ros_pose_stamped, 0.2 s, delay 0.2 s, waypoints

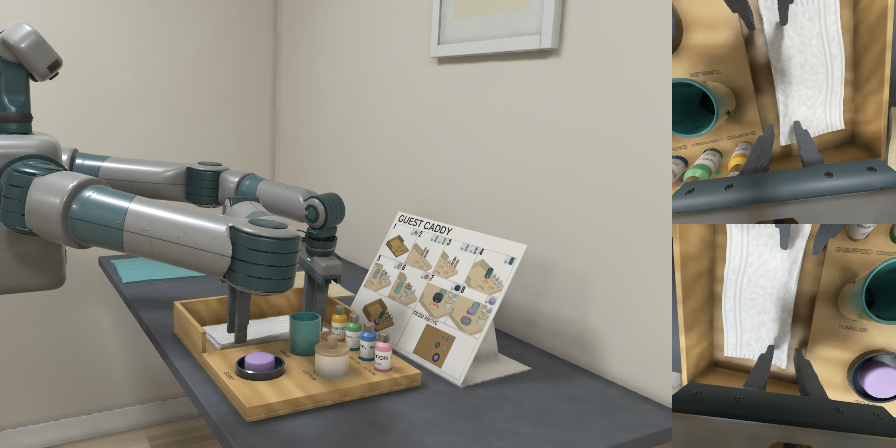R 441 -204 849, 0 15 -99, -1 -99 -15, 37. L 616 -205 848, 0 16 -99, 1 99 16, 36. Base. Camera 0 -1435 1324, 47 86 -18, 88 -47 3
right_pose: {position: {x: 0.4409, y: -0.2041, z: 0.8488}, orientation: {x: -0.997, y: 0.003, z: -0.001, w: 0.074}}
right_gripper: {position: 0.0365}
left_pose: {position: {x: 0.6156, y: -0.2050, z: 0.8484}, orientation: {x: -0.003, y: -0.997, z: -0.080, w: 0.001}}
left_gripper: {position: 0.0364}
base: {forward: 0.0000, left: 0.0000, turn_left: 0.000}

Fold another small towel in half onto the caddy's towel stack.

right_pose: {position: {x: 0.4411, y: -0.1994, z: 0.8864}, orientation: {x: -1.000, y: 0.003, z: 0.000, w: 0.029}}
right_gripper: {position: 0.0395}
left_pose: {position: {x: 0.6159, y: -0.1998, z: 0.8859}, orientation: {x: -0.003, y: -0.999, z: -0.035, w: 0.002}}
left_gripper: {position: 0.0394}
base: {forward: -0.0002, left: 0.0008, turn_left: 0.000}
